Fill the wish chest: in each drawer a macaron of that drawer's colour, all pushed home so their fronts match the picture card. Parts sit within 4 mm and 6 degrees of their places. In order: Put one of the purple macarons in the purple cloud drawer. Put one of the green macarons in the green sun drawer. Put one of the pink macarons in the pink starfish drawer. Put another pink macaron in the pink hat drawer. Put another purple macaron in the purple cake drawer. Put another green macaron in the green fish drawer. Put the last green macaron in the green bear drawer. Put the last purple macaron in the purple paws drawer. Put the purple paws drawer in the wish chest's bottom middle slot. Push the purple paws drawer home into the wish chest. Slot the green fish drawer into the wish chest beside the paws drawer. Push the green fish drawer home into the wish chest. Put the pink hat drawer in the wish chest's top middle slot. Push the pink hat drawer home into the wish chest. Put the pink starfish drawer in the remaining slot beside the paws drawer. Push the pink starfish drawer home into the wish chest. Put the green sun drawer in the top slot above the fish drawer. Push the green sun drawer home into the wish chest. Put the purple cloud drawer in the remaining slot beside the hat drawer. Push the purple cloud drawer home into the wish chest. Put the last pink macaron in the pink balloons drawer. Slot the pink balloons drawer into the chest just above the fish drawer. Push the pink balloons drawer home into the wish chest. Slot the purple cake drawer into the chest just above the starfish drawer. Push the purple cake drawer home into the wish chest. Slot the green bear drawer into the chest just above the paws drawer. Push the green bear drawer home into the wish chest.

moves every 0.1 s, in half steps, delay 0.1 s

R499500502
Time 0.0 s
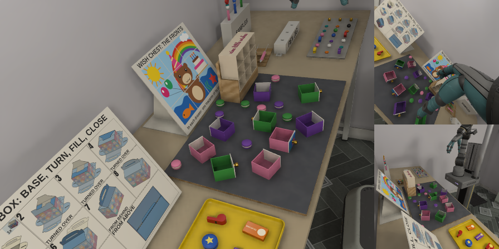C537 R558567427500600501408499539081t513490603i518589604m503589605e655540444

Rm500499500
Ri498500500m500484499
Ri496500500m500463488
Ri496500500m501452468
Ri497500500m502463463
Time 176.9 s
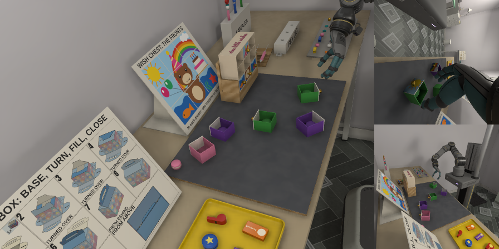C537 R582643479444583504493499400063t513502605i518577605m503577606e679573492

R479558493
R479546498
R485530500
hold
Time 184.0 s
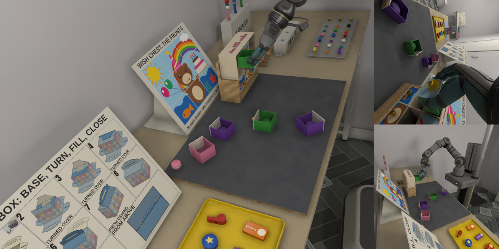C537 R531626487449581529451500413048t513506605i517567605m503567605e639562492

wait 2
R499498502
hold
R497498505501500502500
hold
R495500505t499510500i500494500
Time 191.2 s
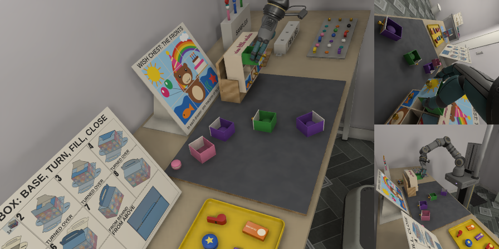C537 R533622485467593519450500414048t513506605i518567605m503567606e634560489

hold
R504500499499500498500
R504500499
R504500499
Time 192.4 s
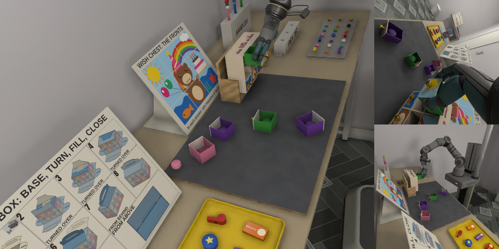C537 R535622484468593518449500414048t513506605i518567605m503567606e636559488

hold
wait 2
R509502495501500502500
R520504490501498502500
R529506486501498504500t499510499
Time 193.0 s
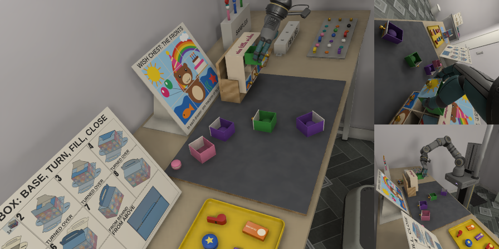C537 R536622484468593518449500414048t513506605i518567606m503567606e636558488

R535508486
R534520495502498501500
R531532506502498501500
R526548518
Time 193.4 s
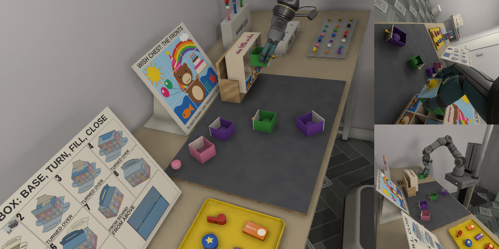C537 R540623482467592519450500414048t512507604i518567605m503567606e641557487

R522560525
R521568529
R520570534
R522570533
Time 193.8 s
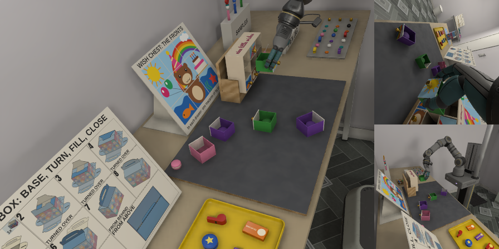C537 R544632485466592519451500413048t512507604i518567605m503567606e643560491

R522570535
R519564532t501510500
R515558531
R507544525
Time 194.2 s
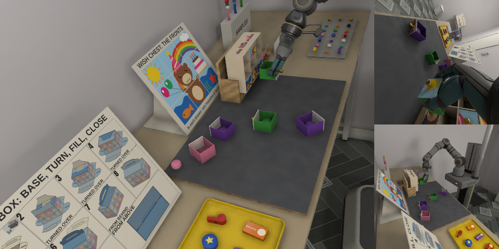C537 R547642490466592519451500413048t512507604i518567605m503567606e644565495

R497530519
R489518513
R484510511
hold
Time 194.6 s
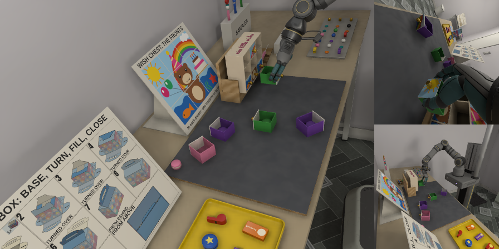C537 R548648493466592519451500413048t512507605i518567605m503567606e643569498

hold
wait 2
R498498501
R497496503498500501500
R495496504
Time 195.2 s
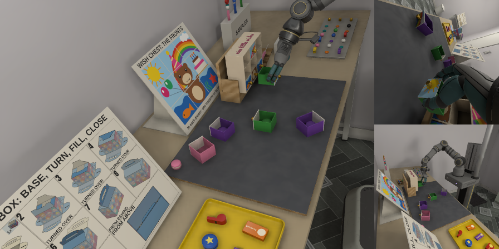C537 R546649494466592519451500413048t512507605i518567605m503567606e641570499

R493494506
R493496506498502501500
R493496506
R493498506
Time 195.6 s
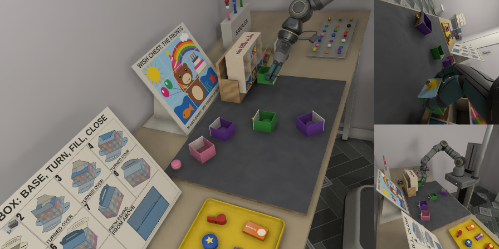C537 R545648495466592519450499413048t512507605i518567605m503567606e641570499

R493498504
R493498504t502510500
R493498504
R493500504
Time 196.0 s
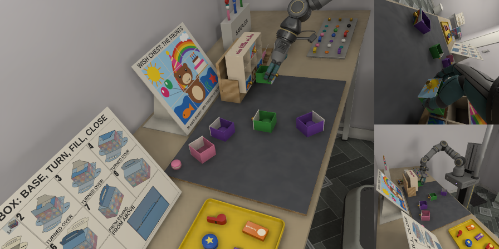C537 R544648495466592518450499414048t512507605i518567605m503567606e640571499

R493500504
R493500504
R493500504
R493500504
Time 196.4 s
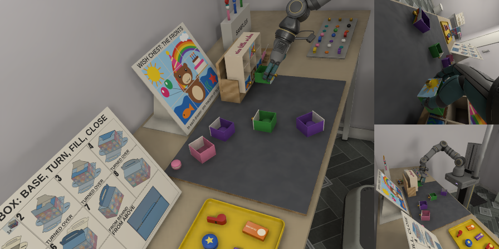C537 R543648496466592518450499413048t514507605i518567606m503567606e639571499

R493500504t499510500
R493500504
R493500504
R491500505
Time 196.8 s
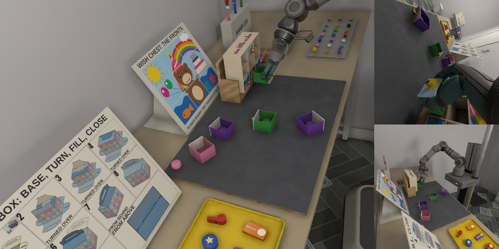C537 R542648496466592518450499413048t514506605i518567606m503567606e639572499

R491500507
hold
R493498504
R493498504
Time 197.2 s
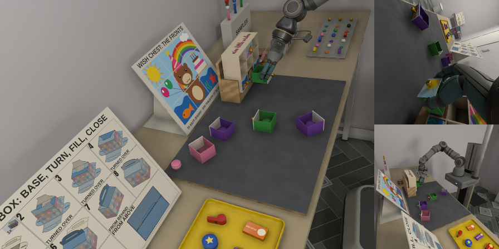C537 R541648497466592518450499414048t513506605i518567606m503567606e638572500

R493498504
R493500504
hold
R497500503
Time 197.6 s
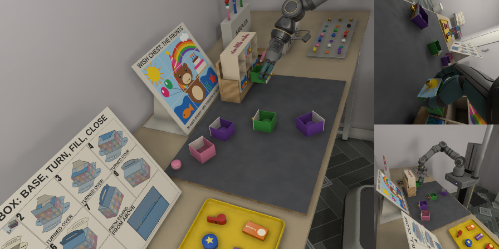C537 R540648498466592518450499414048t513506605i518567606m503567606e637573500

R497500503
Rt499510499m501496499
R495500504
hold
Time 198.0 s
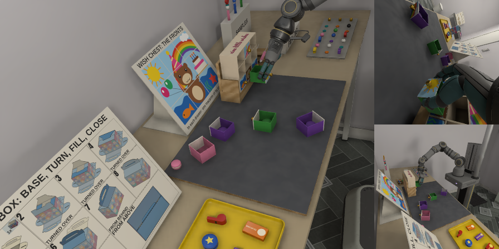C537 R540648498466592518450499413048t513506605i518567606m503567606e636573500

R494500502
hold
R496500501
hold
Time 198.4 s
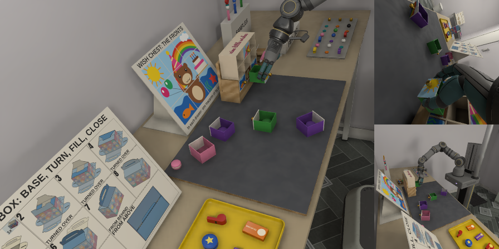C537 R539648498466592518450499414048t513506605i518567606m504567606e636573500

R496498501
R496498501
R495498504
hold
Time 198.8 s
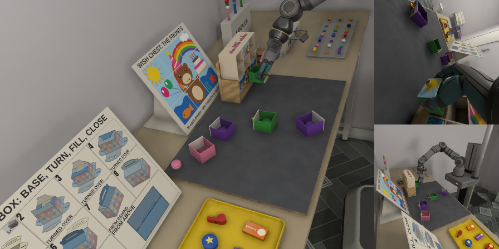C537 R539648498466592518450499414048t513506605i518567606m504567606e636573500

hold
R500500500
hold
hold
hold
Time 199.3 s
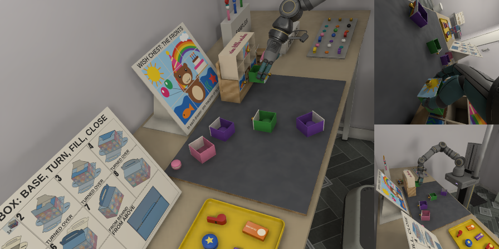C537 R539648498466592518450499414048t513506604i518567606m504567606e635573500

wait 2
R509500495
R518500491
R525496485
R524490481
R512474476
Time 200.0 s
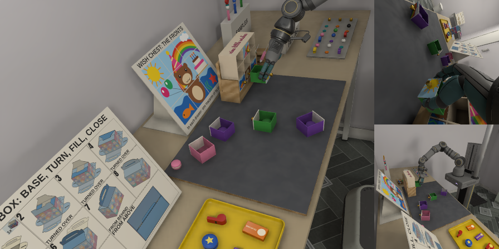C537 R541648497466592518450499414048t512506604i518567606m504567606e637572500

R498458471501498502500
R484440467
R478432465
R476428461
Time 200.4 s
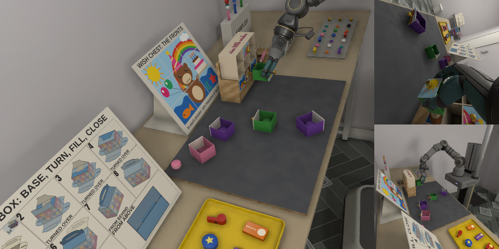C537 R542643493465592519450499413048t512506604i518567606m504567606e639568497

R476430459502500499500
R478434460502500501500
R478442467
R479454479
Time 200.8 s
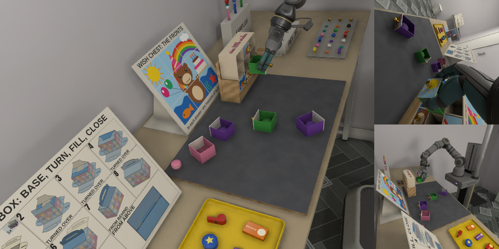C537 R538632487465592519450499413048t512506604i518567606m504567606e638563493

R478470489
R477484500t501510500i500493499m499497499
R477492507
R476496511
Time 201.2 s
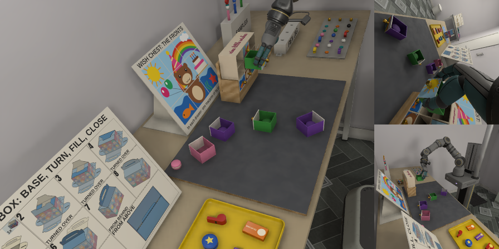C537 R535626485464591520450499413048t512506604i518566605m504567606e636561490

R479498512
R484498511
hold
hold
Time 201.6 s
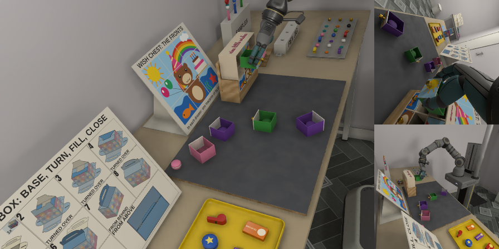C537 R531626486465591519451499413048t513506605i518566605m503567605e633562491

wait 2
R498500501
R496500501499500498500
R494500502
R492498500499500496500
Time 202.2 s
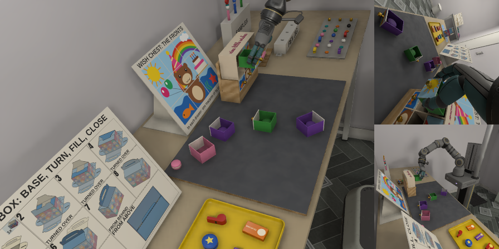C537 R531626487465592520451500413048t513506605i518566605m503567605e632563491

R492498502
hold
hold
hold
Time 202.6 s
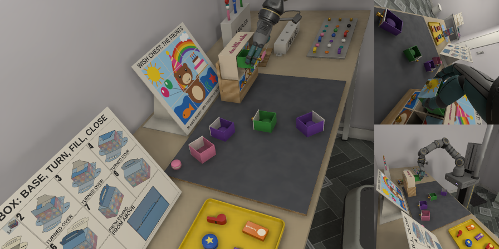C537 R530626487466592519451500413048t513506605i518566605m503567605e631563491

R500500500
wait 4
R501500502
R501500504498502499500
R499500504
hold
R495500504500500500500
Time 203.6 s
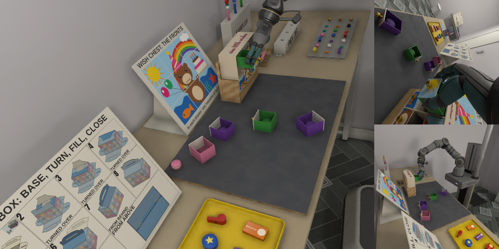C537 R530626487467592519450499414048t513506605i518566605m503567605e631563491

hold
R495500504
hold
R496498501
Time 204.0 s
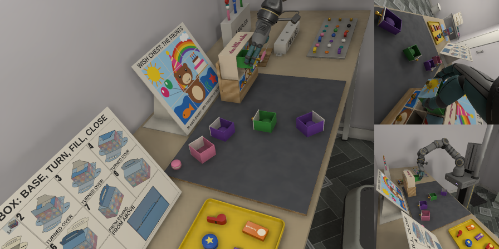C537 R529626488467592519450499413048t513506605i518566605m503567605e630564491

hold
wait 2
R499500502
R497500503
R493500504t502511500i499494499m501497500
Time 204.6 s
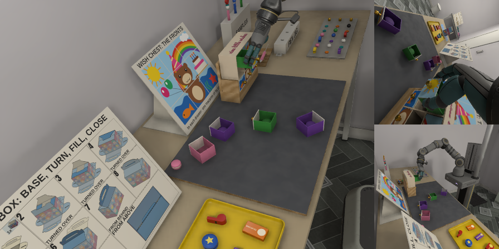C537 R529626488467592519450499413048t513506605i518566605m503567605e630564491

R489500505
R488500508
R488502508
R488500508
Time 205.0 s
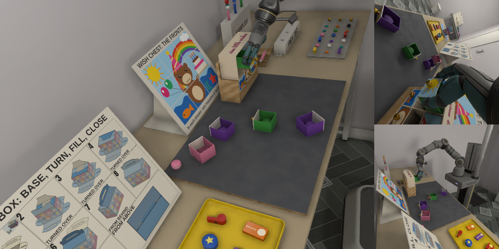C537 R527626488467592519450500413048t514507605i517567605m504567606e628565491

R488500508
R490498507t500510499
R490498507
R490498507
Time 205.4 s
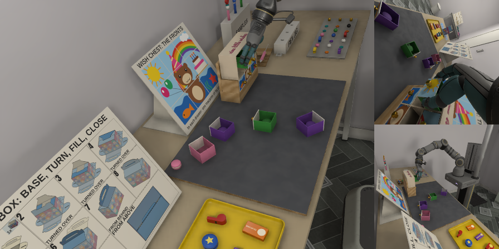C537 R525626490467592519450499413048t514507605i517567605m504567606e627566492

R488498508
R488500508
R489500505
hold
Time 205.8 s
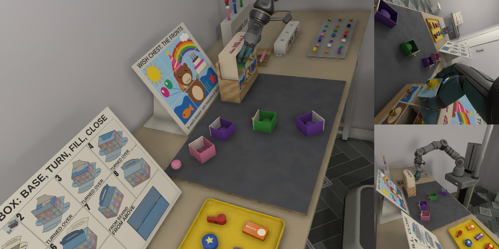C537 R523626491467592519450499413048t514507604i517567605m504567606e625567492

Rt499510500
hold
hold
R501500502t500505500i500497500m500498500
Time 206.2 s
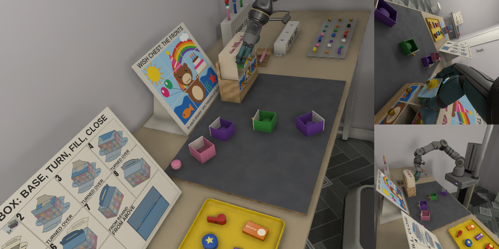C537 R523626491467592519450500413048t513506605i517566605m504567606e624567492

R503500503t501500500i500501500m500499500
R504500505t501499500m500501500
R504498505t501499500i500502500m500502500
Rt500498500i500502500m500503500
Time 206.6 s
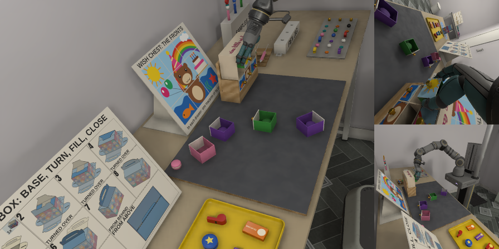C537 R523626491467592519450499413051t513505605i518568605m504569606e624567492

R503498503t500497500i500503500m500503500
R504500501501498502500t500496500i500508500m500508499
R508500498504494505500t500498500i500508500m500506500
R511502495504492507500i500505500
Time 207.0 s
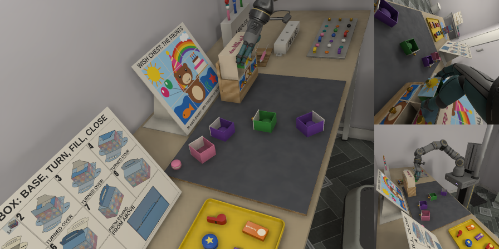C537 R523626491466592519450499413059t513502605i518574605m504574606e625567492

R513502494504490507500i500501500m500501500
R513502494504490507500t499501500i500499500
R513502494503488510500
R513502496503488510500
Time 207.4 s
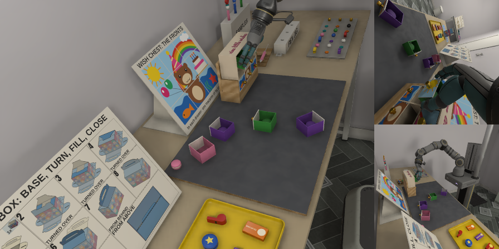C537 R525626491462590519455500411062t513502605i518577605m504576606e627567493

R513502494503488510500
R513502494505490509500
R513502494504490507500
R513502494504488507500
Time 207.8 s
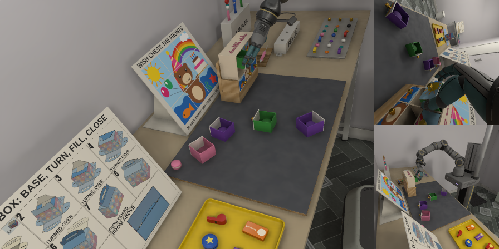C537 R527627489455587518461499408061t512503605i518576605m504577606e631567495

R513502494504488507500
R513502494502490508500
R511502495502490508500
R508502498502494506500
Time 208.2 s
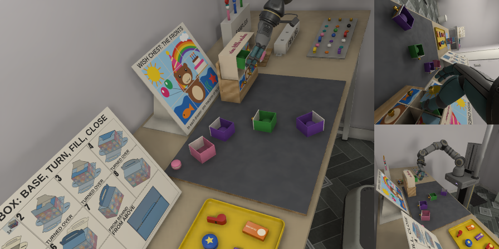C537 R529627489451586517466500406061t512503605i518576605m504577606e633568496

R504500499
hold
Rt500502500i500497500m500497500
Rt500508500i500492500m500492500
Rt500511500i500488500m500488500
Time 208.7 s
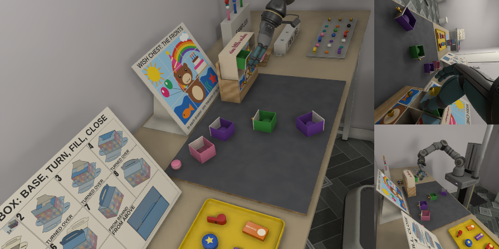C537 R530627488449584517468499405061t512503605i518576605m504576606e635568496

Rt500511500i500488500m500488500
Rt500510500i500488500m500488500
Rt500509500i500495500m500494500
Rt500503500i500495500m500495500
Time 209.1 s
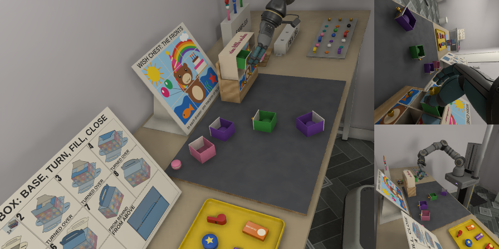C537 R530627488449584517468499405035t513514605i518562605m504562606e635569496

Rt500504500i500498500
Rt500502499i500497499m500497499
Rt501507499i500495499m500497499
Rt500501500i501500500m499500500
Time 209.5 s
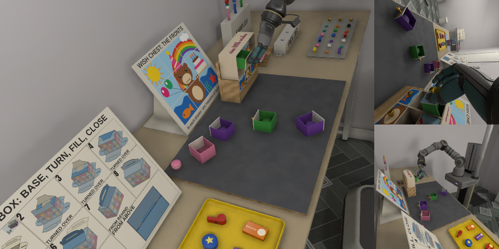C537 R530627488449584517468499405024t513520604i518557605m504557605e635569496

Ri500501500m500501500
hold
Ri500501500m500501500
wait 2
R498500501
R495500504
R491498505
R490498507
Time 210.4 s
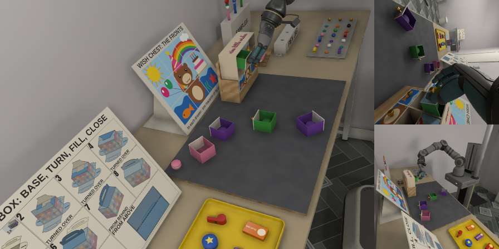C537 R529627489449585517468499405024t513521605i518557605m503558605e634569497

R489496505
R489496505
R489496505
R488496508
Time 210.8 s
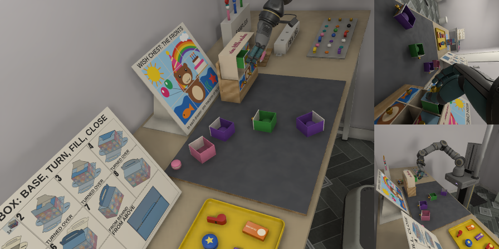C537 R528627489449585517468499405024t513521605i518557605m503558605e633569497

R488498508
R486498508
R486500508
R486500508
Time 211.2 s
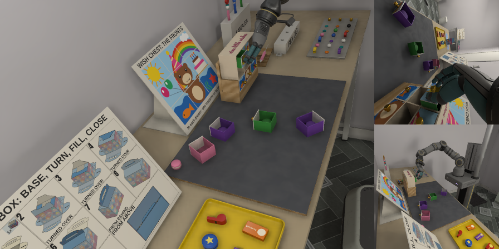C537 R526626490449585517468499405024t513521605i518557605m503558605e630570497

R488500508
R488500508
R488498508
R489500505
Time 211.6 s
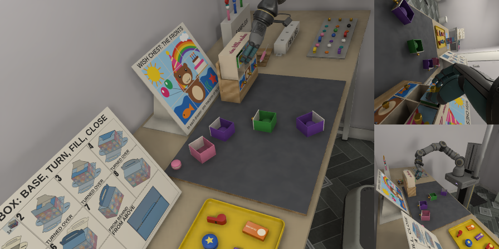C537 R524627492449585517468499405024t513521605i518557605m503558605e629571497

R491498505
R495500504
R495500505
hold
